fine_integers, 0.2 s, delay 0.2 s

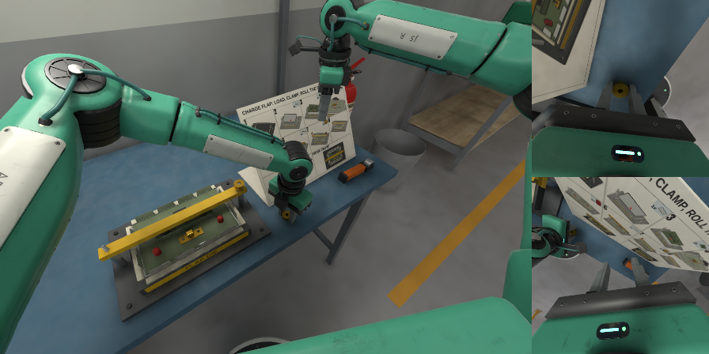R 629 -258 1113, 0 0 -100, 93 -37 0, 40. L 478 -140 875, 0 0 -100, -80 -60 0, 28. Base. Head -10 45. Camera 136 -16 1395, 69 -12 -71, -17 -98 0
62890,-25818,111262,-25956,-17685,-42,4020,47798,-13964,87510,-28095,14029,-7,2816,0,0,0,-1756,7860

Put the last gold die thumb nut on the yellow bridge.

57436,-28068,111237,-25955,-17683,-42,4020,46524,-10209,92846,-28096,14029,-17,16,-2,-5,-2,-1746,7860
